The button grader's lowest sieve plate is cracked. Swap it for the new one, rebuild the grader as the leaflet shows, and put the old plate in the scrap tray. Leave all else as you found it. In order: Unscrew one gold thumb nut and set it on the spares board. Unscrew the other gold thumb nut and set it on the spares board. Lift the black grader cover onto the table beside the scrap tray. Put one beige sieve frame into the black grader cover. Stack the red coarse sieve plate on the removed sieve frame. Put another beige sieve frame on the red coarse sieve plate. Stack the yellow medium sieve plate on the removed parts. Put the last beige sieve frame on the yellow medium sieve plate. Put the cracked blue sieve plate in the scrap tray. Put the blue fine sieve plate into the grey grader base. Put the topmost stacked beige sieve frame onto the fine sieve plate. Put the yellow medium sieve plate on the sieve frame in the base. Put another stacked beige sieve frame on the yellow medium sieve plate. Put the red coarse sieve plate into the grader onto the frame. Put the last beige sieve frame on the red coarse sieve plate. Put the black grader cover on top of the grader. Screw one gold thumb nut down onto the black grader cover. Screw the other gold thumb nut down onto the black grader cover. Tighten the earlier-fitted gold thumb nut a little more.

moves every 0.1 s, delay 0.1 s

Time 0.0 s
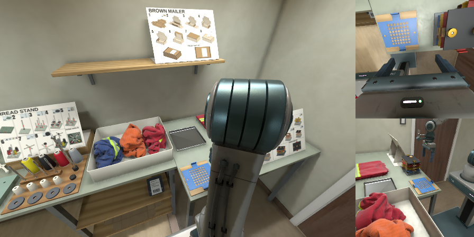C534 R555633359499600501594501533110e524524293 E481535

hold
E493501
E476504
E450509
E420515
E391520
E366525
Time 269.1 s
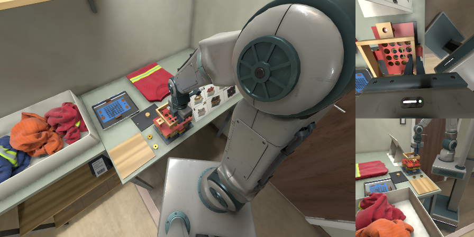C557 R503639338501600501562500422007e530518282 E506557

R499502499
R499502499
R500502500
R501502500
R501503500
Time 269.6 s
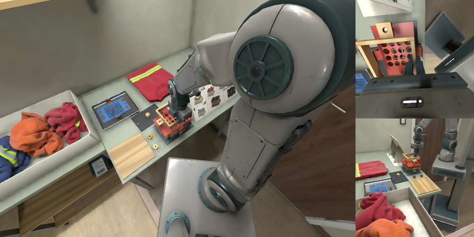C557 R503640338501600501562501422007e529518283 E506557

R501504499
R501504500
R501503500
hold
hold
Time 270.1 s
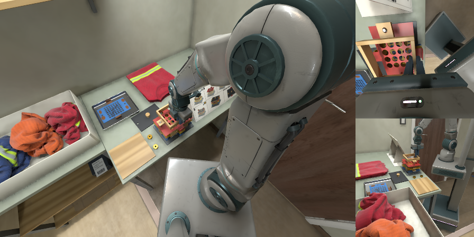C557 R503642338501600501562501422007e528518284 E506557

hold
R499504500
R499508500
R499511500
R500511501
R501512500
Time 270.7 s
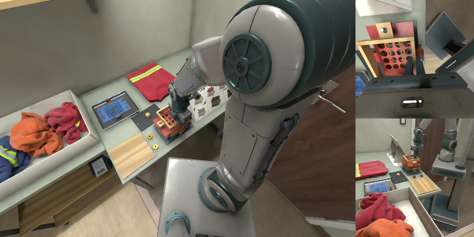C557 R503645338501600501562500422007e527519286 E506557

R501511500
R500509500
R500508500
hold
R500501500
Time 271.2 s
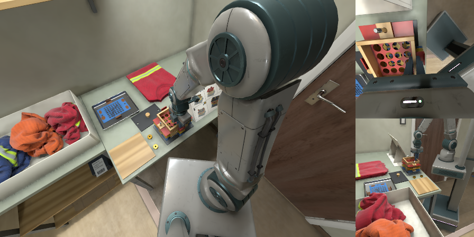C557 R503650338501600501562501422007e524521291 E506557

R500500500500501500500
hold
R500500500500500500515
R500500500500500500510
hold
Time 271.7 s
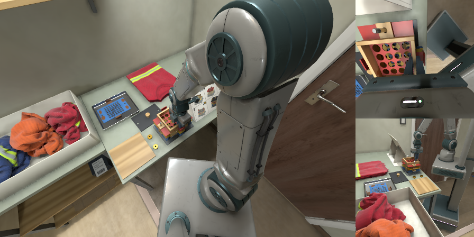C557 R503651338501600501562501421009e523521291 E506557

hold
hold
hold
R501491500
R500482501500499500503
R497477504500496500500
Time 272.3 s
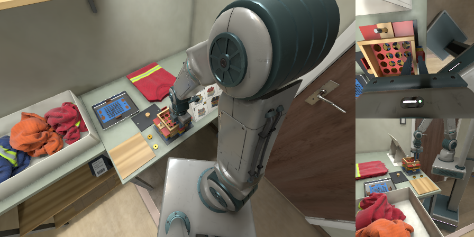C557 R503648338501600501562500421019e524520290 E506557

R492477508500493500505
R485481511500489500500
R481487512500485500500
R479494512500482500500
R480499512500481500503
